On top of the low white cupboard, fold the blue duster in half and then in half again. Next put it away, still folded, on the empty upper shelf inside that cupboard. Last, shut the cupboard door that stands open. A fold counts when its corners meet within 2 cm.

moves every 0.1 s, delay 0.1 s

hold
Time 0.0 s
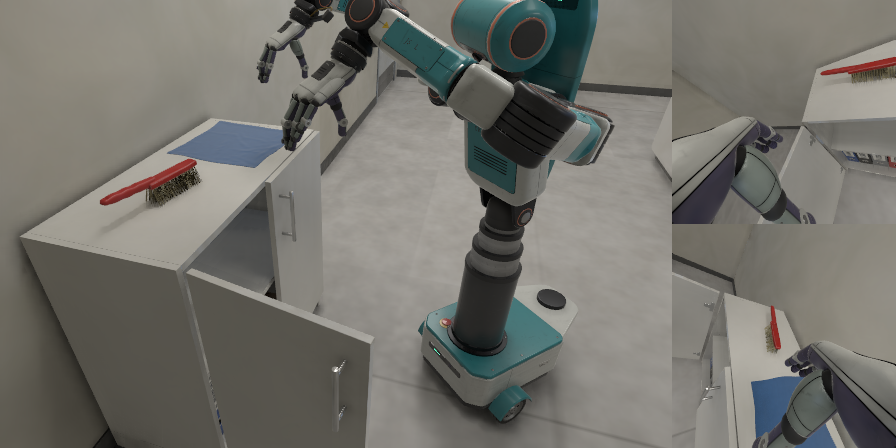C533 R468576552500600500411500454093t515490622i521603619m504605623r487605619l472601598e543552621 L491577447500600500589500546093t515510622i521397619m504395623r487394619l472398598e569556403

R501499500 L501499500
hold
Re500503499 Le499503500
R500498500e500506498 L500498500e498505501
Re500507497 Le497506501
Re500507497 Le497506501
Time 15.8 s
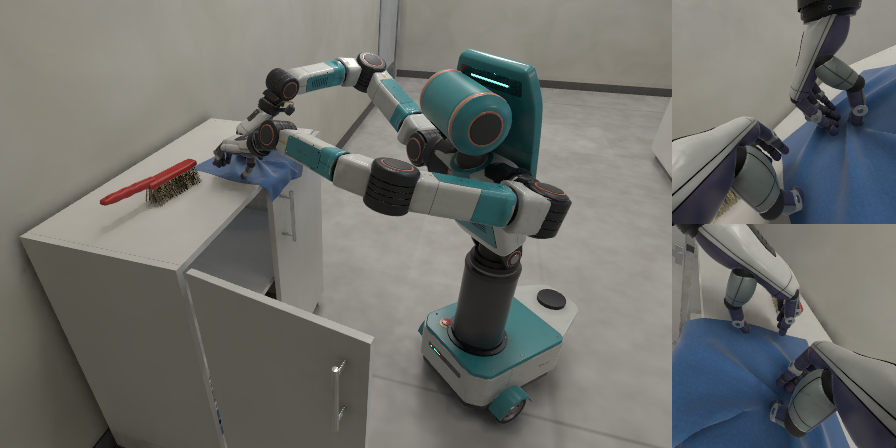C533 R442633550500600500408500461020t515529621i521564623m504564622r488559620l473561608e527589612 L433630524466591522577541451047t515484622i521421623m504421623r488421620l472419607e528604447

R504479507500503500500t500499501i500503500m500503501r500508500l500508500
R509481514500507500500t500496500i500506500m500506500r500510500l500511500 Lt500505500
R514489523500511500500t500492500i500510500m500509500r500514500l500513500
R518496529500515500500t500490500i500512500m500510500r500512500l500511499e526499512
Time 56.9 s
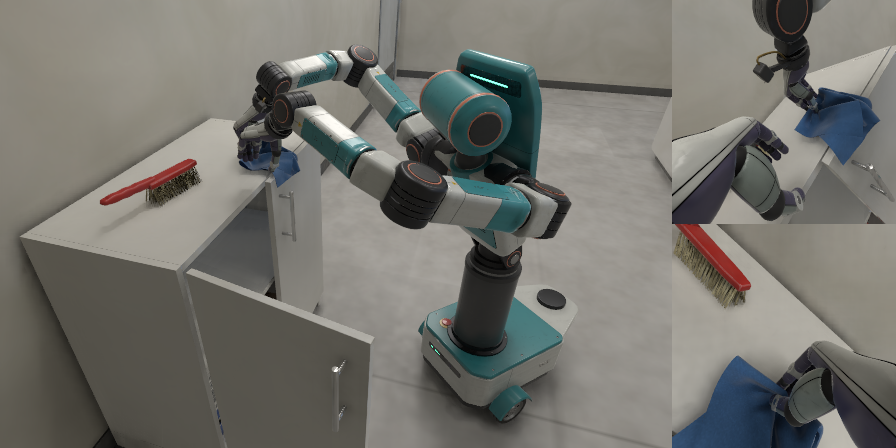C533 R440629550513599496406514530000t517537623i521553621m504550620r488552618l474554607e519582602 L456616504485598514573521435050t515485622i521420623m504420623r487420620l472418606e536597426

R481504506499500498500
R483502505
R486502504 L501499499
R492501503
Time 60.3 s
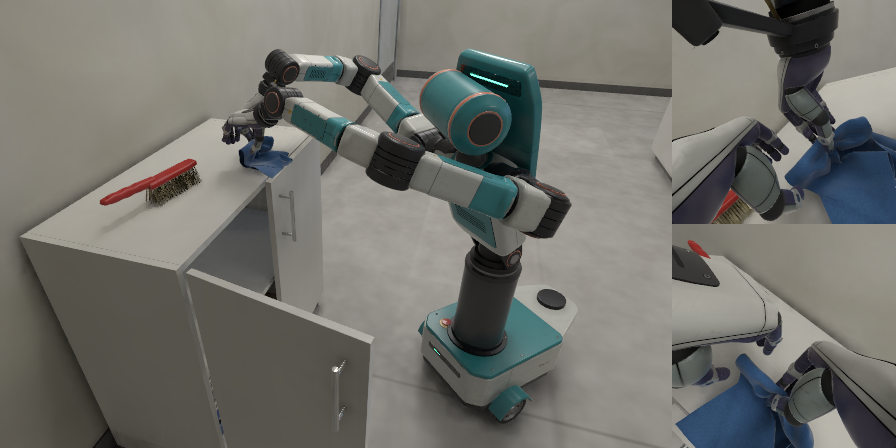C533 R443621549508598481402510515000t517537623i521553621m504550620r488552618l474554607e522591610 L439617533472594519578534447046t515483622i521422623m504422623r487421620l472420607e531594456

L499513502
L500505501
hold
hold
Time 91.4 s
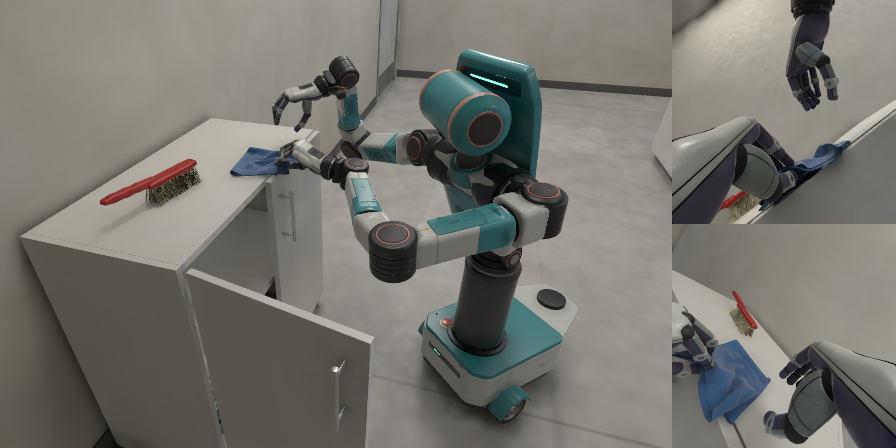C533 R466614565460591492411459480048t515516622i521579623m504579623r488579619l473581607e521652612 L465629536423552537547585477000t515462623i521446621m505449620r487452619l472445607e529631432

L492482503497500493500e499470505
L494485503497500495500e500470505
L497492501e501482501
L499498500500500499500e500495501
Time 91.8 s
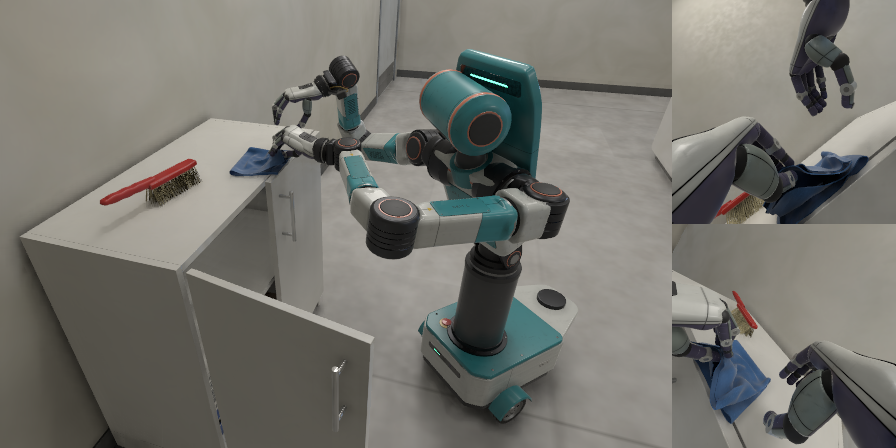C533 R466614566460591492411459480048t515516622i521579623m504579623r488579619l473581607e521651612 L461623538429561534555579473000t515462623i521446621m505449620r487452619l472445607e529618434

hold
hold
hold
L499503502499499498500
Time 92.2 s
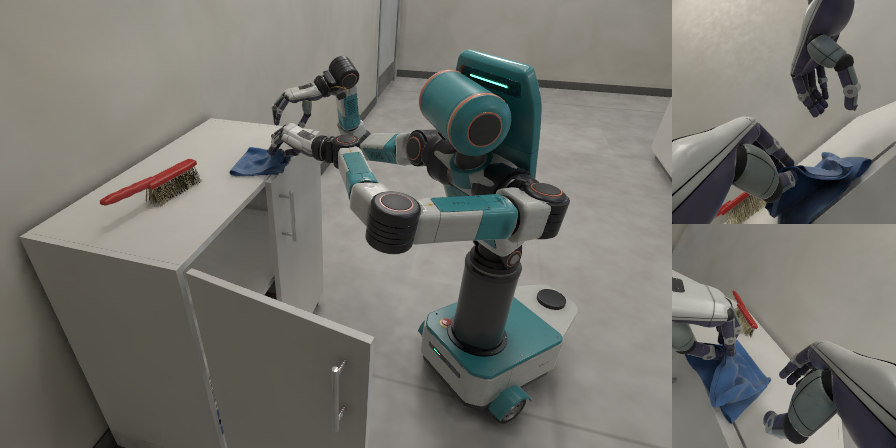C533 R466614565460591492411459480048t515516622i521579623m504579623r488579619l473581607e521652612 L461622538429562534556579473000t515462623i521446621m505449620r487452619l472445607e529617434

L497507504498498495500
L497508505497498495500
L498508505497498495500
L499509503
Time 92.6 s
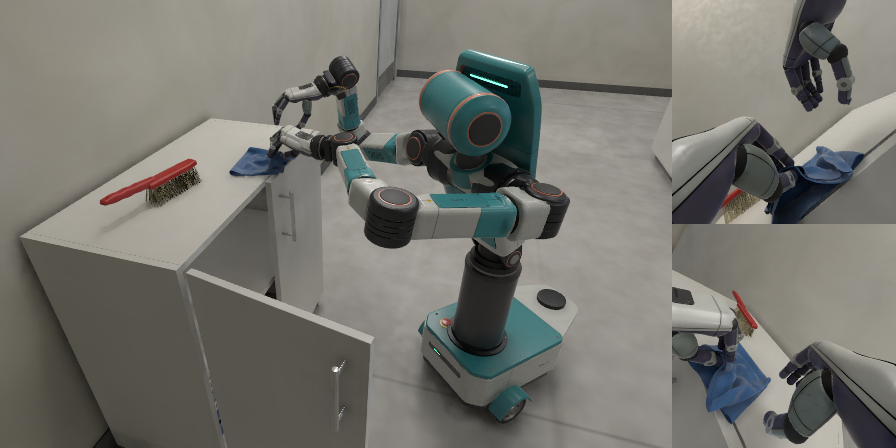C533 R466614565460591492411459480048t515516622i521579623m504579623r488579619l473581607e521652612 L460625539432567530561574472000t515462623i521446621m505449620r487452619l472445607e528615437

L501508502499500498500
L502508500
L503507500
L502504500
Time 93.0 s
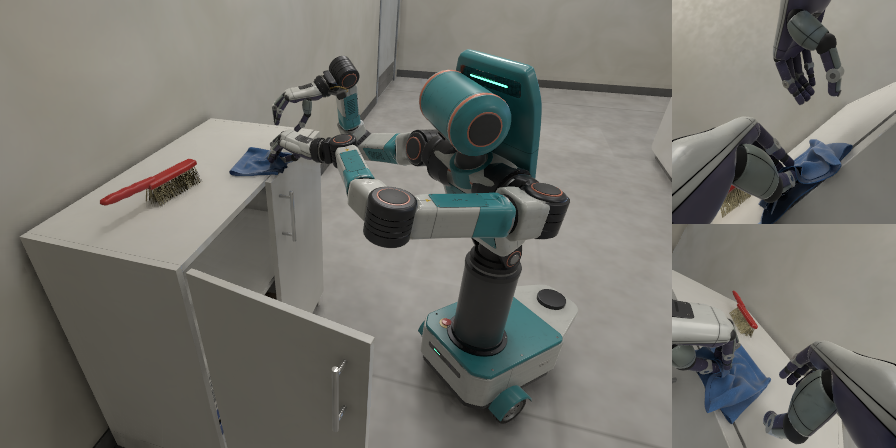C533 R466614565460591492411459480048t515516622i521579623m504579623r488579619l473581607e521652612 L460630540434570529563572471000t515462623i521446621m505449620r487452619l472445607e528616438

hold
L501499500
hold
R501500500499499501500t500501500i500499501m500498500r500498500l500498500
R504502500498496503500t500504500i500495501m500495500r500495500l500495501 L502495498501500501500e501495497
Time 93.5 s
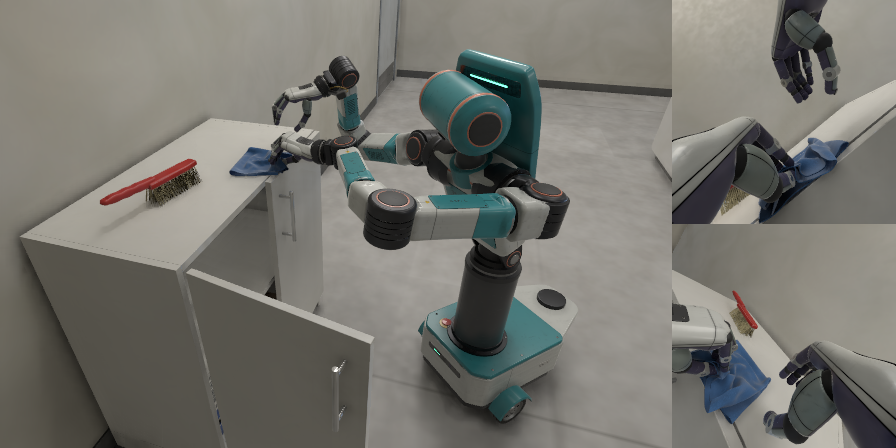C533 R466614565460591492411459480048t515516622i521579623m504579623r488579619l473581607e521652612 L461630540434569529563572471000t515462623i521446621m505449620r487452619l472445607e528617438

R507503500498492505500i500495500m500495500l500497501 L504491496501500502500
R509504499497488508500t500504500i500498500m500495500r500495500l500498501 L505488495501501502500
R510505499496486509500t500504500i500497500l500497500 L504488496501502502500
R510507499496485510500t500505499i500495500m500499500 L502488496501501502500
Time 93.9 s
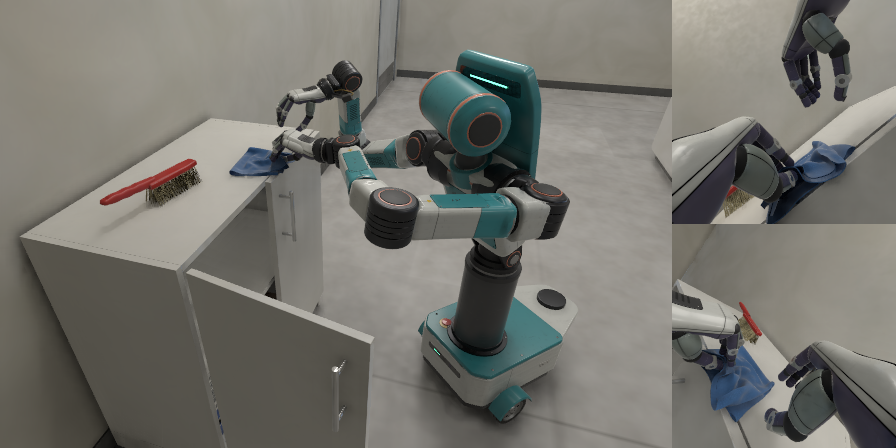C533 R468616565455588484417452472039t515520622i521574623m504573623r488574619l473577607e522661608 L462627538433568531562574472000t515462623i521446621m505449620r487452619l472445607e528615436

R510508499495485510500t500502500i500498500 L502487498501501502500
R510509498494486510500 L501487499501501502500e502491498
R509510496493487510500l500499500 L501488499501501502500e503487497
R508512494493487510500 L501493499
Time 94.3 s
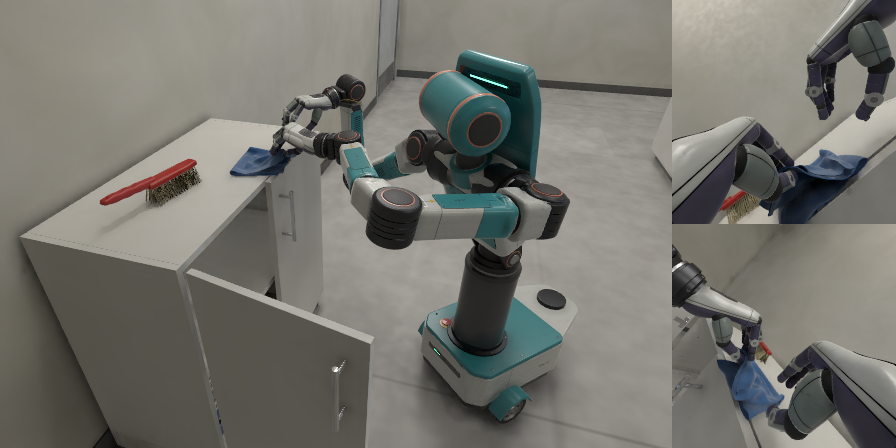C533 R472619564447578466434437459034t515523622i521572623m504572623r488572619l473574607e524677598 L462622537431565533559576472000t515462623i521446621m505449620r487452619l472445607e529613434

R507514494492488510500l501499500 L500498499
R505512495493490509500
R504508496495493507500
R502504498497496503500
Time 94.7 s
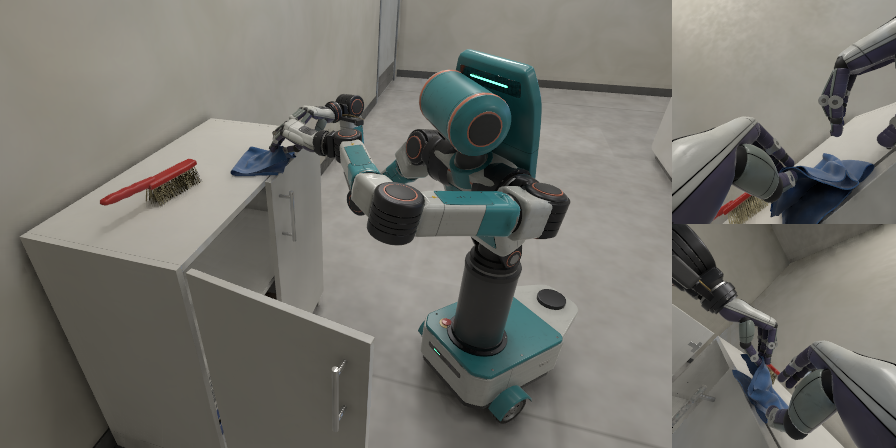C533 R475624560443564449452424457035t515523622i521572623m504572623r488572619l473573607e527690584 L462620537431564534558577472000t515462623i521446621m505449620r487452619l472445607e529611434

hold
hold
hold
R501504496496500504500
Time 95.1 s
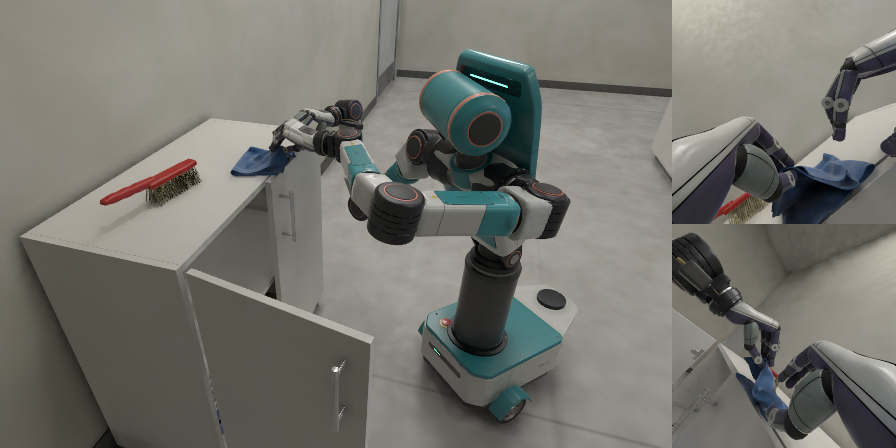C533 R475625560443561445456421457035t515523622i521572623m504572623r488572619l473573607e527692581 L462620537431564533558577472000t515462623i521446621m505449620r487452619l472445607e529611434

R500509492492500508500
R499512488490500510500
R498512487489500511500
R496508486490500510500
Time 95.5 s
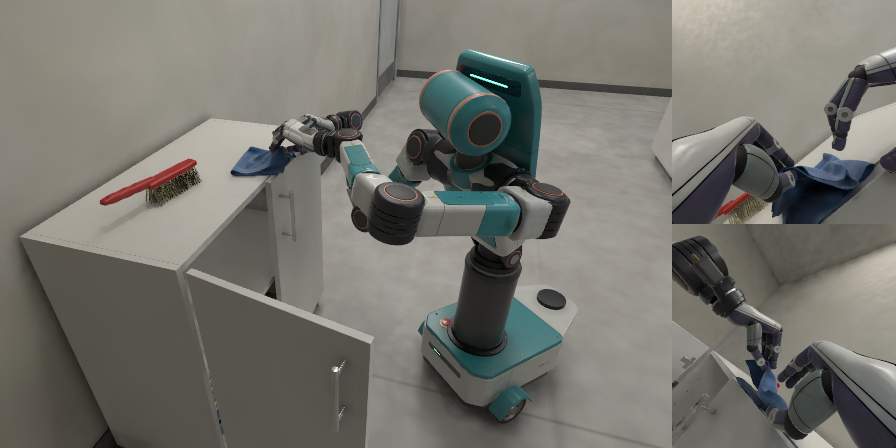C533 R475628556438550439464413465035t515523622i521572623m504572623r488572619l473573607e531699569 L462620537431564533558577472000t515462623i521446621m505449620r487452619l472445607e529611434

R493505486493500508500e503508462
R492502487495500506500
R493501489495500504500
R496500493
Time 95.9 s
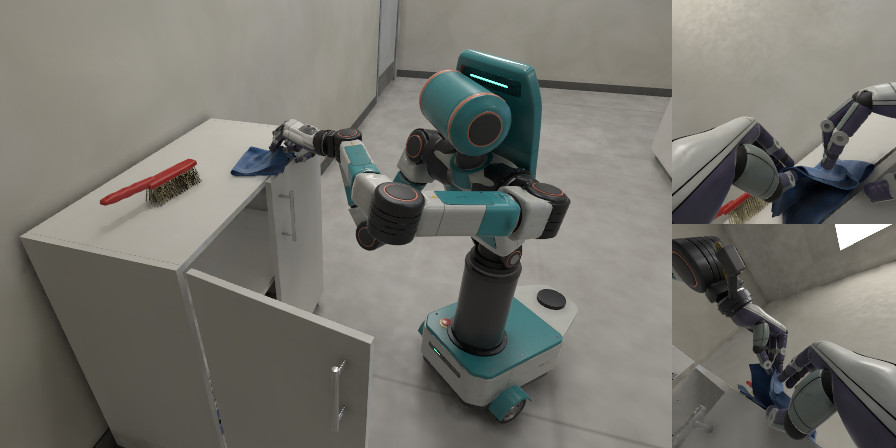C533 R472630550432534435476406476035t515523622i521572623m504572623r488572619l473573607e533703552 L462620537431564533558577472000t515462623i521446621m505449620r487452619l472445607e529611434

hold
hold
hold
L500500500
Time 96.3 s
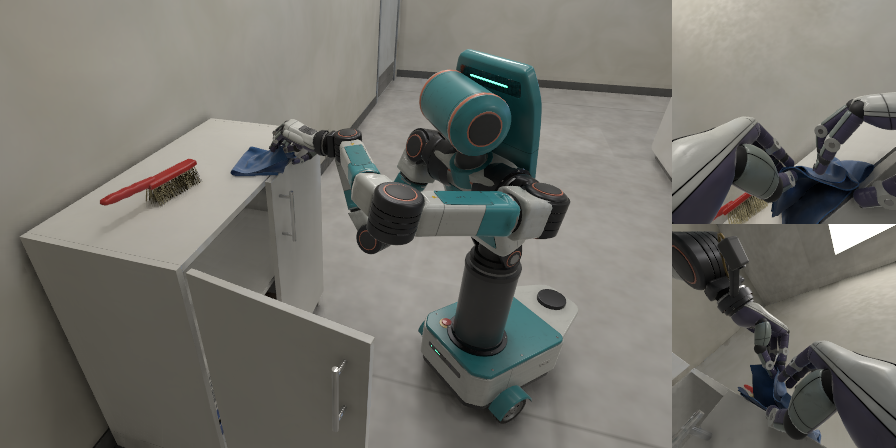C533 R471630549432531434478405478035t515523622i521572623m504572623r488572619l473573607e533704549 L462620537431564534558577472000t515462623i521446621m505449620r487452619l472445607e529611434

L500500499
hold
hold
hold
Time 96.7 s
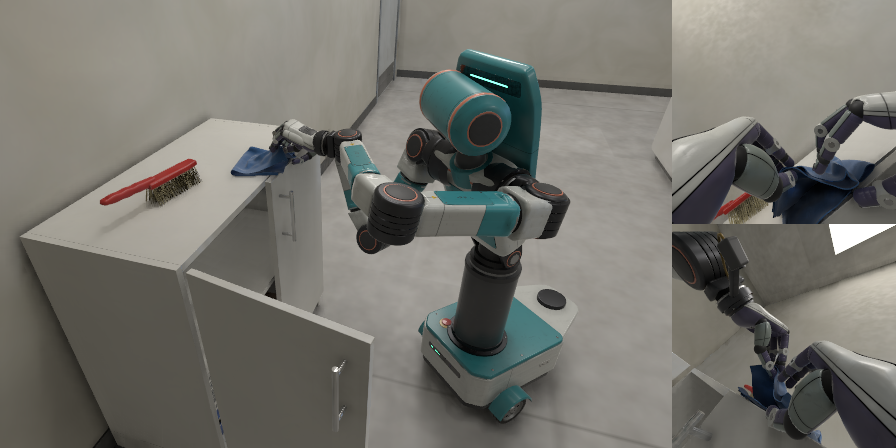C533 R471630548432531434478405478035t515523622i521572623m504572623r488572619l473573607e533704549 L462620537431564533558577472000t515462623i521446621m505449620r487452619l472445607e529611433

R500500500t500504500i500494500m500497500r500498500l499494500
R499499500t500506500i500491500m500495500r500495500l499492500 L501499501
R498498499t500506499i500491499m500495500
R498497498t500506500i500492499m500495500r500495500l500495500
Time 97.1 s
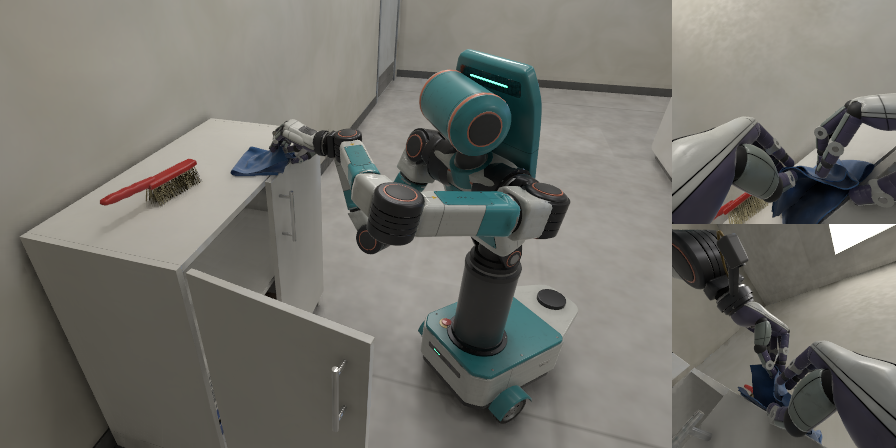C533 R470630548432531434478405478025t515527622i521566623m504569623r488569619l472567607e533704549 L462620537431564533558577472000t515462623i521446621m505449620r487452619l472445607e529611434

R497496499t500505500m500495500r500495500
R496496500t500504500m500495500r500495500l500497500
R497496501t500505500i501497500m500495500r500495500l500497500
R498497501t500505500i501496499m500495500r500495500
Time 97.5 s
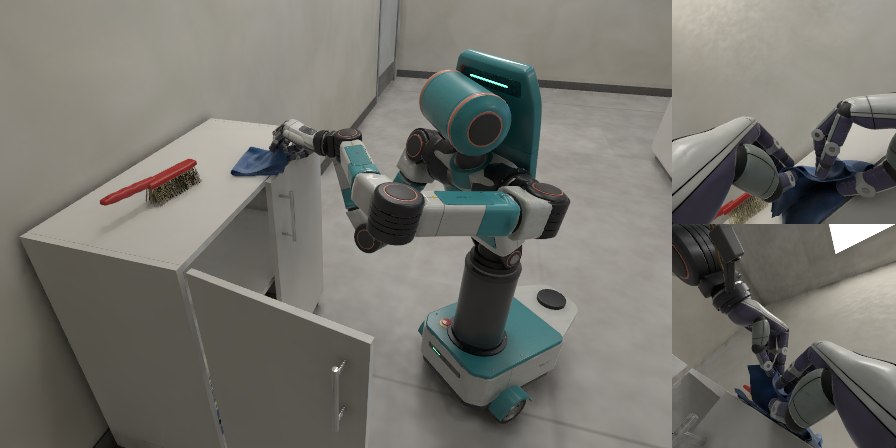C533 R468629548432531434478405478014t515533622i521559622m504563623r488563619l472562607e532703549 L462620537431564533558577472000t515462623i521446621m505449620r487452619l472445607e529611434

R499498502t500505500i500496499m500495500r500495500l500498500
R499499502t500505500i500496499m500495500r500495500l500498500
R499499501t500505500m500495500r500495500
R500498500t500505500i500497499m500495500r500495500l500498500
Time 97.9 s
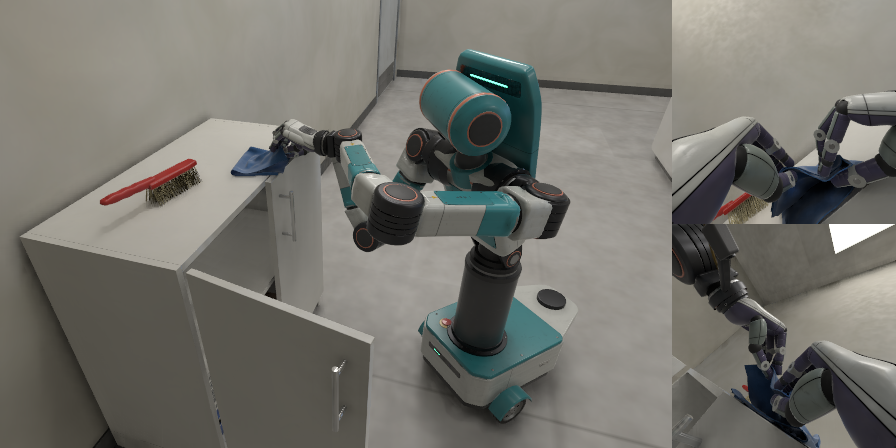C533 R468628548432531434478405478002t515539622i521555621m504556623r488557619l472559607e531703550 L462620537431564533558577472000t515462623i521446621m505449620r487452619l472445607e529611434

Rt500505500i500496499m500495500r500495500l500498500
Rt500506499m500494500r500495500l500498500
R500499500t500507499m500494499r500495500l500498500
Rt500503498i499494498l500498500
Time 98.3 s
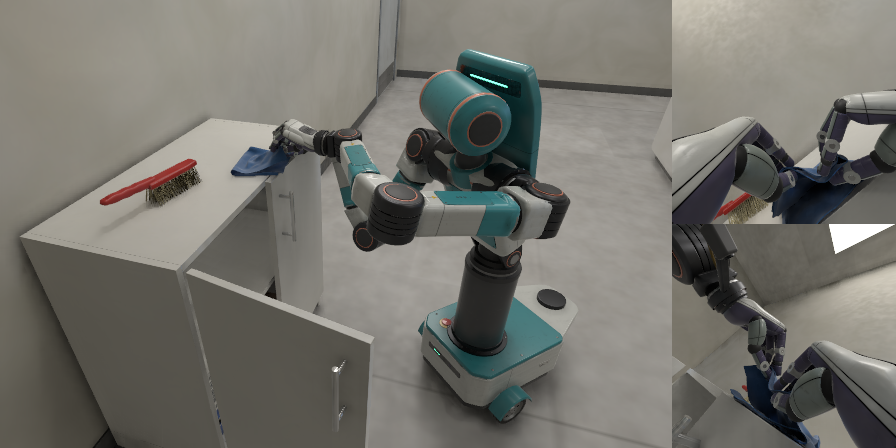C533 R468628548432531434478405478000t515540624i522554621m504552624r488550619l472557607e530702550 L462620537431564533558577472000t515462623i521446621m505449620r487452619l472445607e529611434

Rt500503498l500497500
Rl500495499
Ri500496499l500495499
Rt500504499
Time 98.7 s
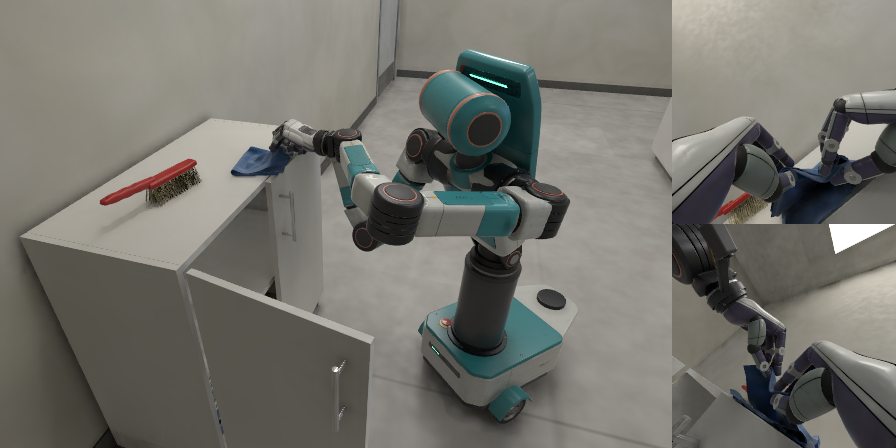C533 R467628548432531434478405478000t515539623i521553620m504550624r488548619l472553607e530702550 L462620537431564533558577472000t515462623i521446621m505449620r487452619l472445607e529611434

Rt500501499i499500500m501504501
Ri500501501
Rm500504501
Rt500502499m500504500
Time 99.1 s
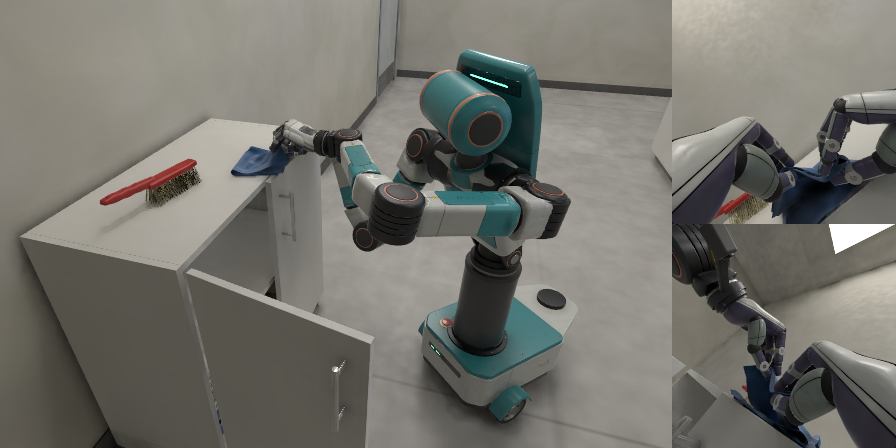C533 R468628548432531434478405478000t515538623i521554621m504553624r488548619l472550606e530702550 L462620537431564533558577472000t515462623i521446621m505449620r487452619l472445607e530611433

hold
Rm500501500
Rm500498499
hold
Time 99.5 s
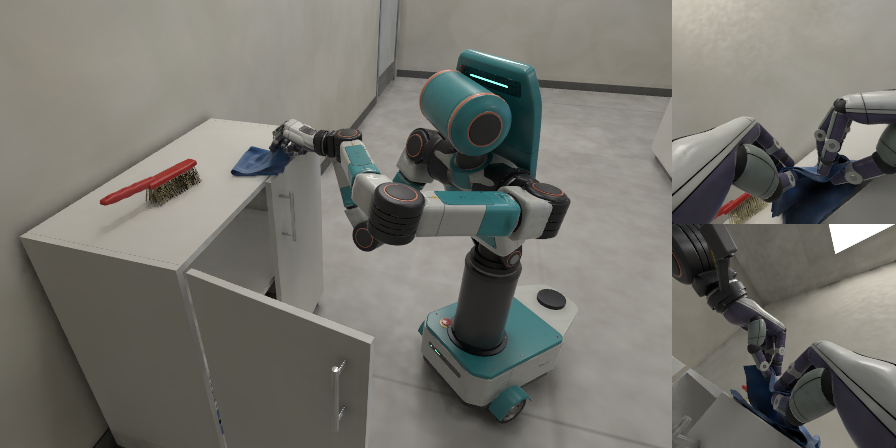C533 R468628548432531434478405478001t515539622i522554621m504555624r488548619l472550606e530702550 L462620537431564533558577472000t515462623i521446621m505449620r487452619l472445607e529611434

hold
Rm500499499
hold
Rm500499499
Rm500498499
R499497501 L499498501
R493486506502498499500m500498499 L493490503499499498500
R485475511504495497500e469479532 L487482506498498496500e503469514
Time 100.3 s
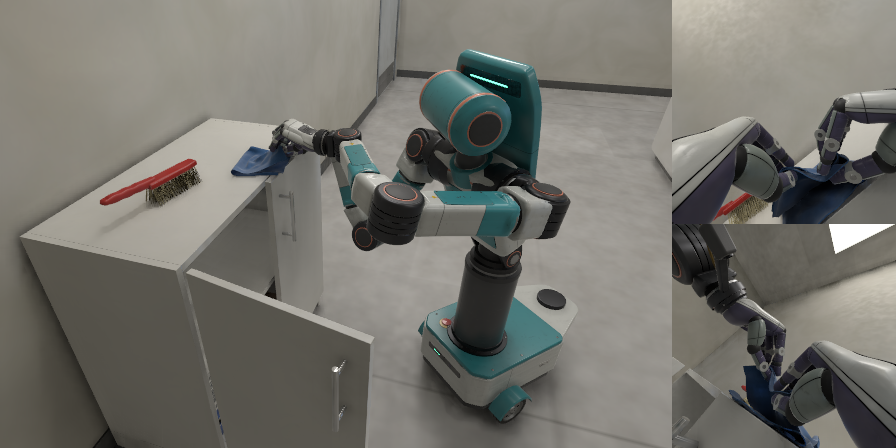C533 R467627549432532434477405478000t515539622i522554621m504553622r488548619l472550606e530702551 L462619537431565533559576472000t515462623i521446621m505449620r487452619l472445607e529611434

R479471512505494496500m500499499e464471536 L483479507498498495500e505461518
R475471511505495496500e467469534 L480480506498498495500e504470518
R472474509504495496500m500499499 L477485504498499496500e502483517
R471478508504495496500 L476488504498500497500
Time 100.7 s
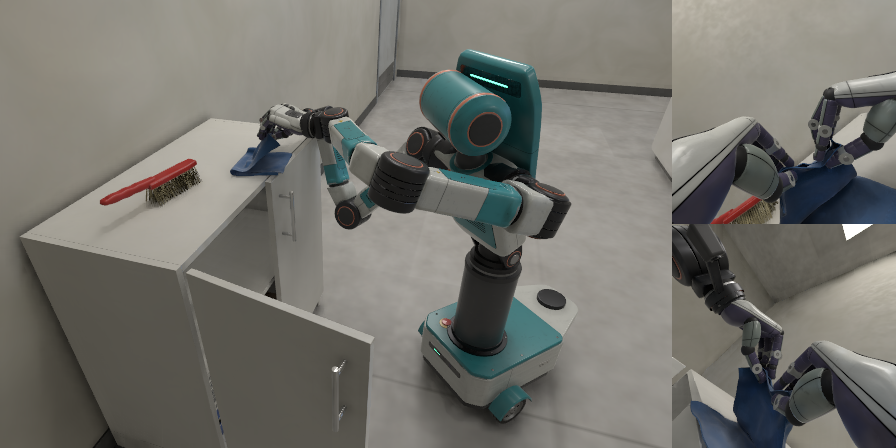C533 R457615554440541431474409469000t515539622i522554621m504552622r488548619l472550606e516691566 L453611540435571529565571472000t515462623i521446621m505449620r487452619l472445607e531598441

R473481506506494496500m500498498 L478491503498500497500
R499501501500500500500 L504504500500500500500
hold
hold
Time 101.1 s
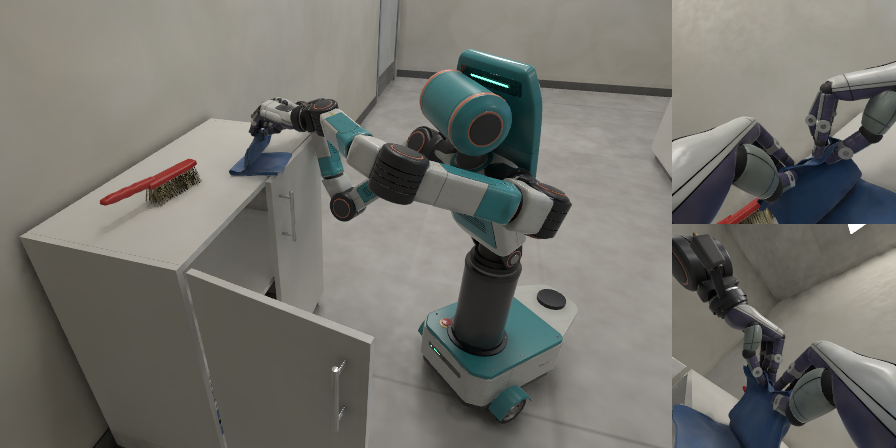C533 R455612554443543430474410467000t515539622i522554621m504551620r488548619l472550606e512686570 L451610540437572528566569470000t515462623i521446621m505449620r487452619l472445607e531596445

hold
hold
hold
hold
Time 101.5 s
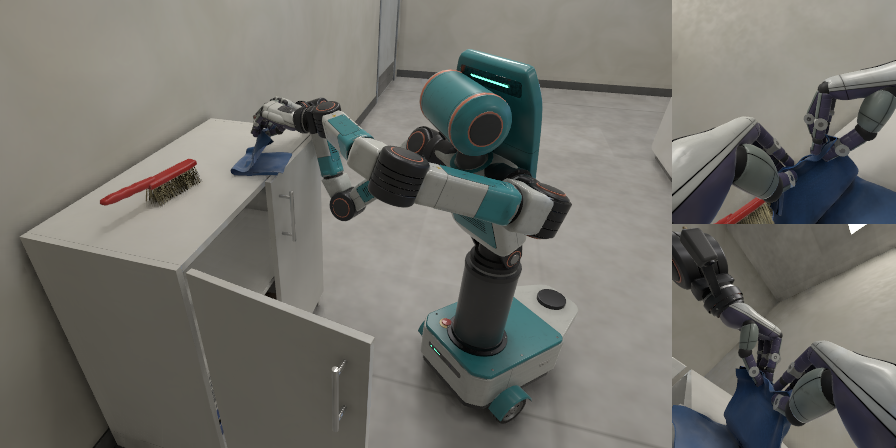C533 R455612554443543430474409467000t515539622i522554621m504551620r488548619l472550606e511685570 L451610540437572528566569471000t515462623i521446621m505449620r487452619l472445607e531596444

hold
hold
hold
hold
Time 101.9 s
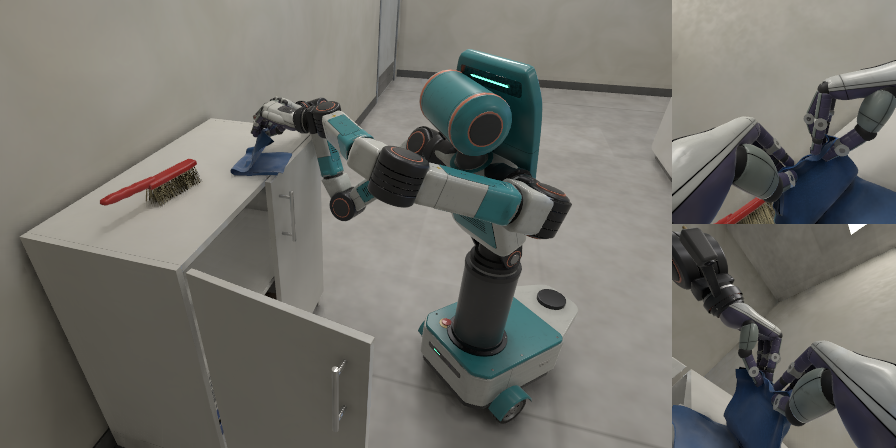C533 R454612554443542430474409467000t515539622i522554621m504551620r488548619l472550606e511685570 L451610540437572528566569471000t515462623i521446621m505449620r487452619l472445607e531597444

hold
hold
hold
R500492500502507497500 L501494500500501500500
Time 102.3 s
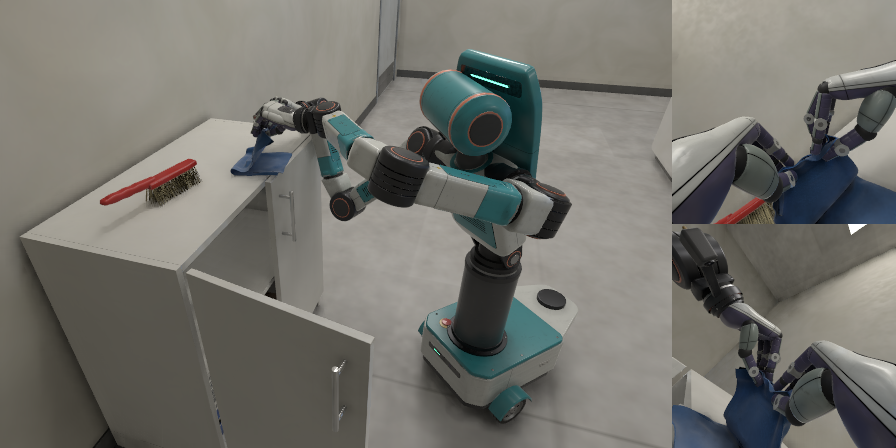C533 R454612554443542430474409467000t515539622i522554621m504551620r488548619l472550606e511685570 L451610540437572528566569471000t515462623i521446621m505449620r487452619l472445607e531597444

R500484499505514494500 L502488500
R499479498506516494500 L500483500
R494480499505516494500e496490512 L495485501500501500500e503490504
R489484500505516494500e491479518 L491489502e502492507
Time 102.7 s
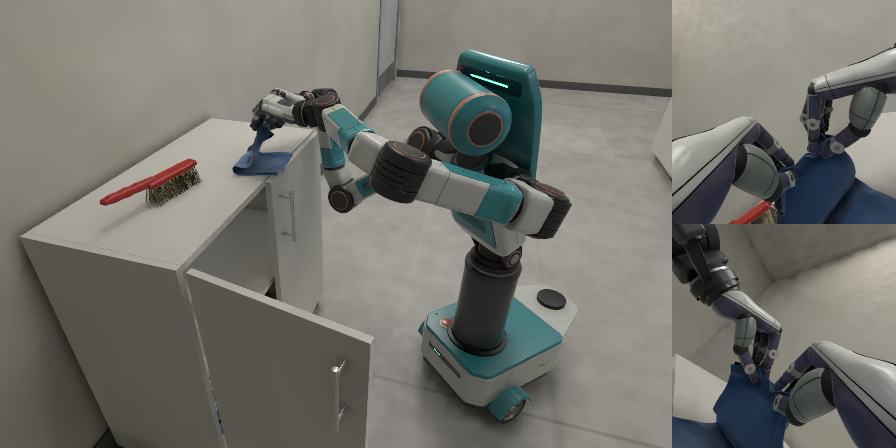C533 R453606554434552445460415467000t515539622i522554621m504551620r488548619l472550606e510681577 L450605540437572529566569470000t515462623i521446621m505449620r487452619l472445607e532594444

R487486500505515494500 L489491502500500501500e500497509
R486495501503513495500 L487499502e497502510
R490501501502510496500 L490502502
R495508500502506496500 L495508501
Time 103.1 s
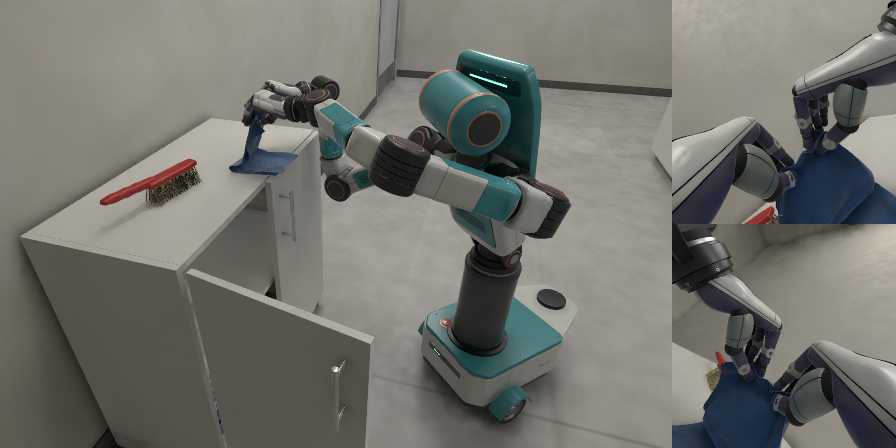C533 R447602555429560463446420473000t515539622i522554621m504551620r488548619l472550606e507673583 L445603541437572529565570470000t515462623i521446621m505449620r487452619l472445607e532592447

R497515499502503497500 L497516500
R501516499501501498500 L501517500
R503515500501501498500 L504515500
R502509500 L502510500
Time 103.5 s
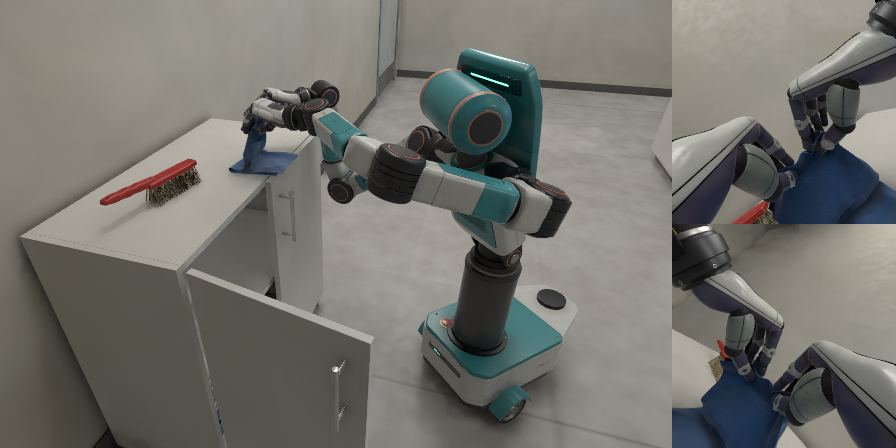C533 R446609555431565468441424473000t515539622i522554621m504551620r488548619l472550606e510675583 L445609542437572529565570470000t515462623i521446621m505449620r487452619l472445607e530597448

R501503500
hold
hold
hold
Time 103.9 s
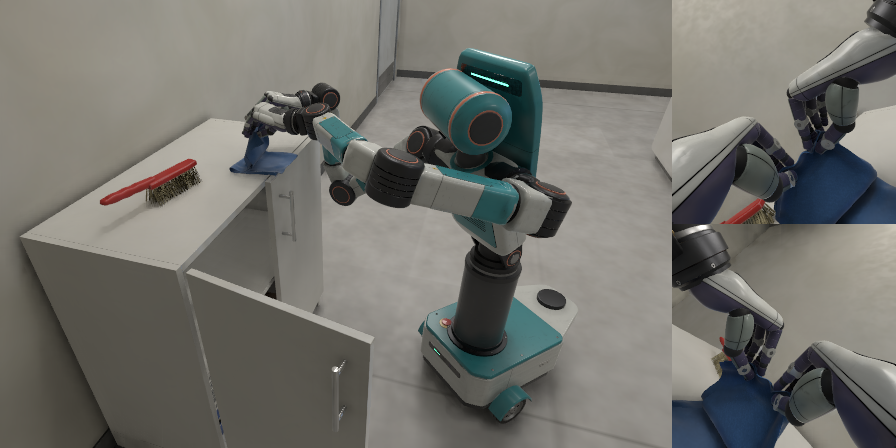C533 R447611555431565468441424473000t515539622i522554621m504551620r488548619l472550606e511677583 L445611542437572529565570470000t515462623i521446621m505449620r487452619l472445607e530599447

hold
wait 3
R509505500501498499500 L506505501500502500500
R517512500501495498500 L513512500500504500500e500503490
R520516499501492498500 L517516498501504500500
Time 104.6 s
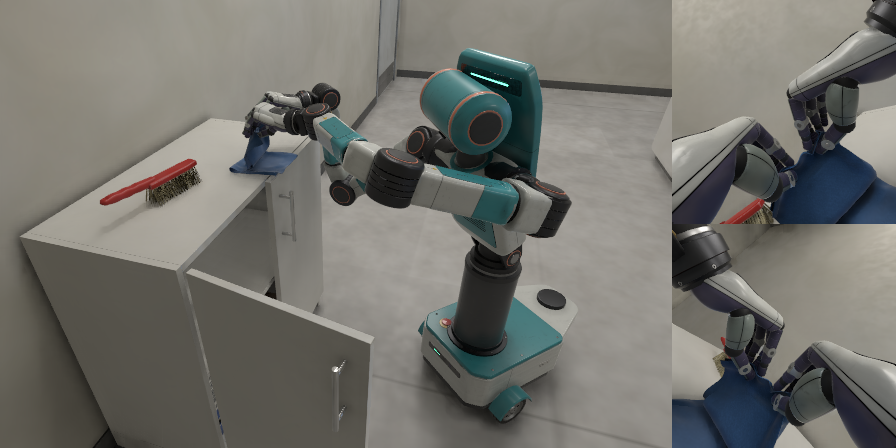C533 R448612555432566468440425472000t515539622i522554621m504551620r488548619l472550606e512677583 L446612542437572530564570469000t515462623i521446621m505449620r487452619l472445607e530599446

R521516497501490498500 L518517496501504501500
R521517497501489498500 L519517496500504501500
R520518497501489498500 L519518496500504501500
R518518497502489498500 L517519496501504501500
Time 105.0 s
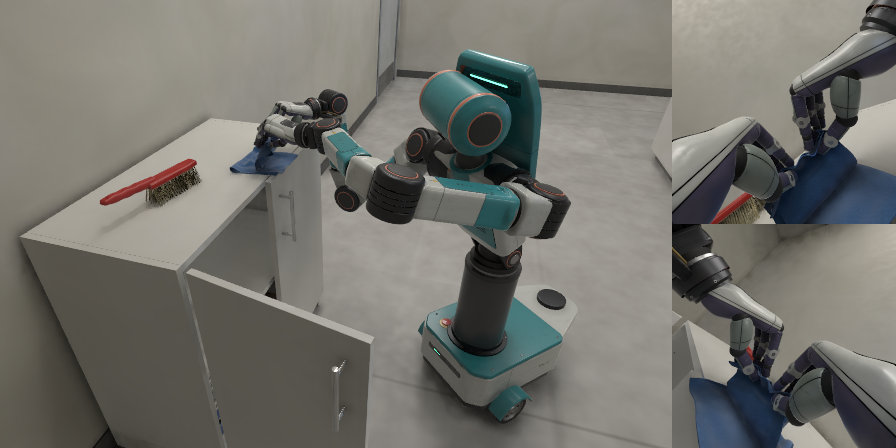C533 R457619554439568460443427463000t515539622i522554621m504551620r488548619l472550606e516683582 L454619541438571534562571466000t515462623i521446621m505449620r487452619l472445607e530604439

R516516498502490498500e508509494 L516518497501503501500
R513515498501492497500 L513515497500502501500
R510513498501493498500 L511513497
R507509498501496499500 L507510497e501505494
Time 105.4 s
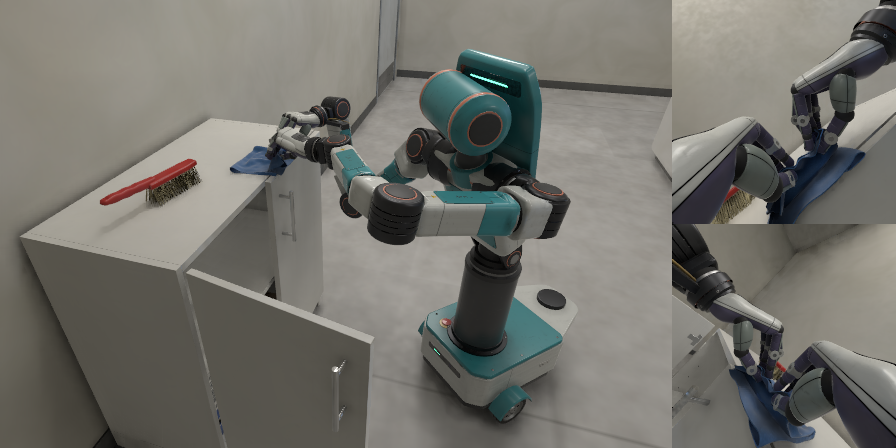C533 R465627552447571453447429453000t515539622i522554621m504551620r488548619l472550606e521688579 L460627539438569538559572464000t515462623i521446621m505449620r487452619l472445607e530612433

R505506499 L505507499e500502498
R503503500 L503503500
R501501500 L501501500
hold
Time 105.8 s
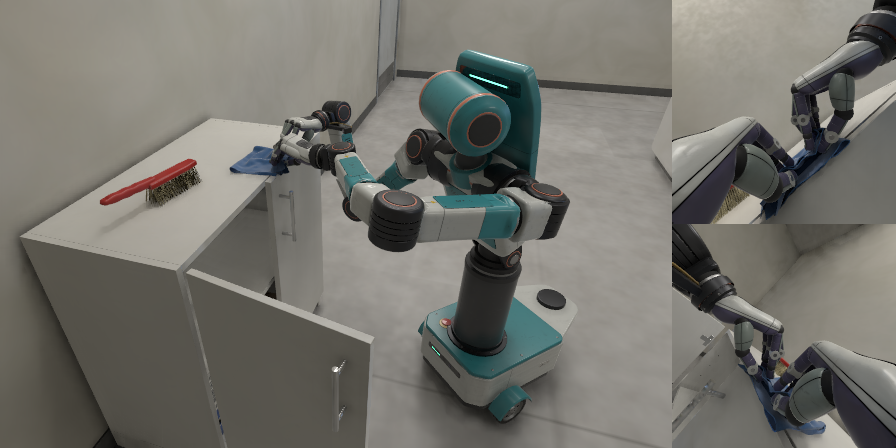C533 R467630552450572451448430451000t515539622i522554621m504551620r488548619l472550606e522690579 L463631538439569538559572463000t515462623i521446621m505449620r487452619l472445607e530614431

hold
R500500499 L500500499
R500499499 L500499499
R498496499500501500500 L498496500500499500500
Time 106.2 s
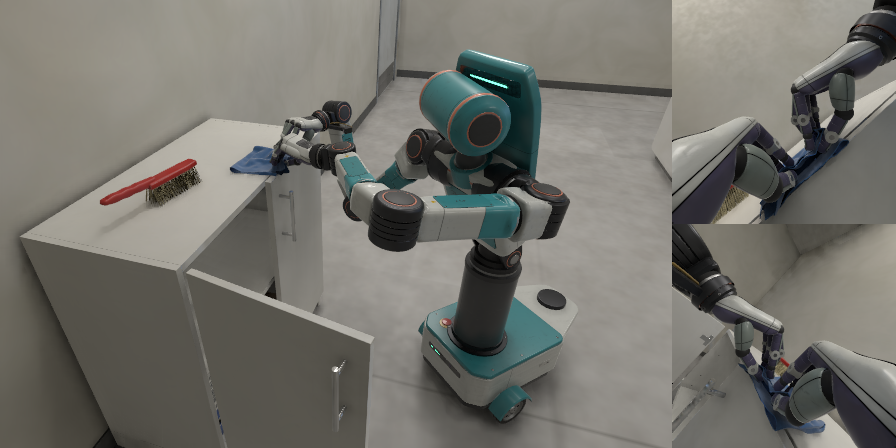C533 R467630552450572451448430451000t515539622i522554621m504551620r488548619l472550606e523690579 L463631539439569538559572463000t515462623i521446621m505449620r487452619l472445607e530614432

R495492500500503500500 L496490501500497500500
R491486502500506500500 L492483503500497499500
R487478503499509501500 L487476505499499498500
R484472505499511502500 L482471506498500497500e502472515
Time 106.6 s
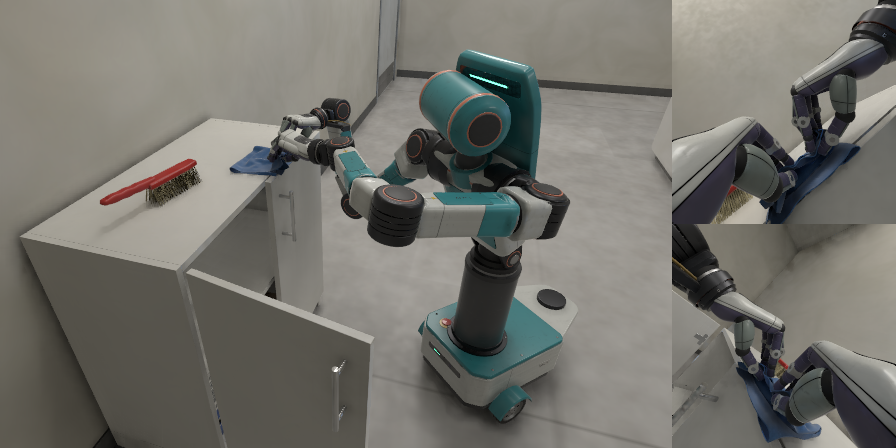C533 R464627552448572454446430453000t515539622i522554621m504551620r488548619l472550606e520688581 L460627539438570536560572465000t515462623i521446621m505449620r487452619l472445607e529611434

R481470505499511502500 L480469506498500497500e504468517
R479468505498511502500 L479468506499500498500e505468519
R478468505498512503500e488487506 L477468505499500497500e505471522
R478469506499511503500e485475509 L476468505498500497500e505474525
